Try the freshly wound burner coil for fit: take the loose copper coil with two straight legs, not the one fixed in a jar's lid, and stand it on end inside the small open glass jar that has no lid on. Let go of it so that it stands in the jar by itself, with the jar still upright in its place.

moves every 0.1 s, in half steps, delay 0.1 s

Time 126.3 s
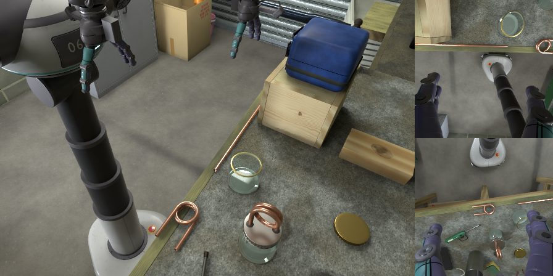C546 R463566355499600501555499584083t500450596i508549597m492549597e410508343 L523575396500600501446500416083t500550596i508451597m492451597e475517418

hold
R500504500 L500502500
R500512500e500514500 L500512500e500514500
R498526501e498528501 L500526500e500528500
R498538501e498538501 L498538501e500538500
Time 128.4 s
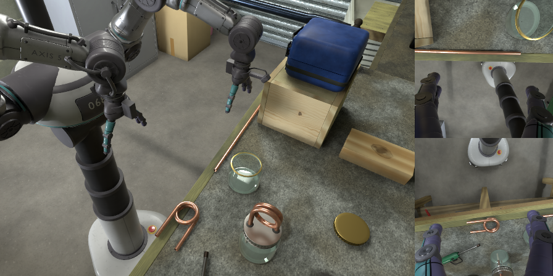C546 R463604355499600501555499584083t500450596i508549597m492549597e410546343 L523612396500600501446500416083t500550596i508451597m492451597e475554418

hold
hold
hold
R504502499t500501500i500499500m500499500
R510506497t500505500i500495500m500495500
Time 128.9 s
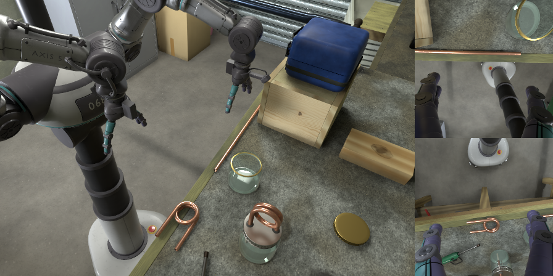C546 R463604355499600501555499584083t500450596i508549597m492549597e410546343 L523612396500600501446500416083t500550596i508451597m492451597e475554418

R519512494t500508500i500492500m500492500
R529516491t500510500i500490500m500490500
R537522491500498500500t500510500i500490500m500490500
R543528491t500508500i500489500m500489500
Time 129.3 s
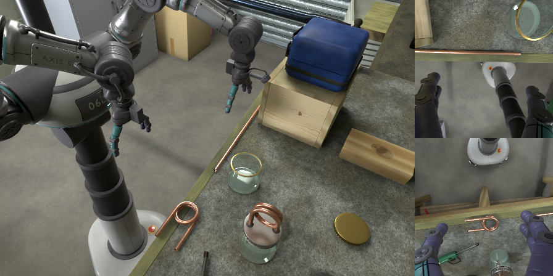C546 R467606354499600501555500584072t500458596i508541597m492541597e415547343 L523612396500600501446500416083t500550596i508451597m492451597e475554418

R547532488t500507500i500489500m500489500
R548536486t500506500i500489500m500489500
R550538487500498500500t500506500i500489500m500489500
R550540487t500506500i500496500m500496500
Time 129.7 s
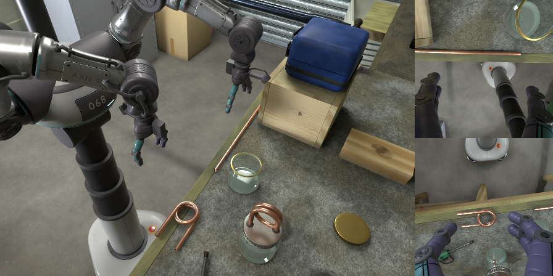C546 R477613351499600501554500584050t500467597i508528597m492528597e425553343 L523612396500600501446500416083t500550596i508451597m492451597e475554418

R548542488499498498500t500507500i500495500m500495500
R544546487t500508500
R540548488500498500500t500502499i500493499m500493499
R537548491500498500500t500517495i500484495m500484495
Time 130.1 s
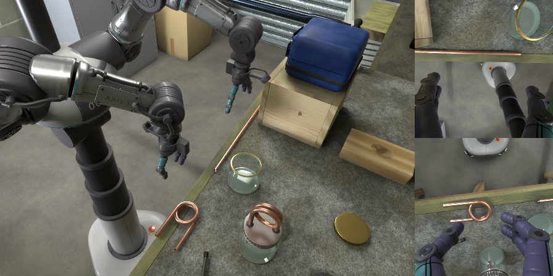C546 R488623348499600501553499585036t500475597i508522597m492522597e435561343 L524612396500600501446500416083t500550596i508451597m492451597e475554418

R531546493t500502500i500500499m500500499
R525544493t500500501i500504501m500504501
R521542494500498500500
R515540495t500498500
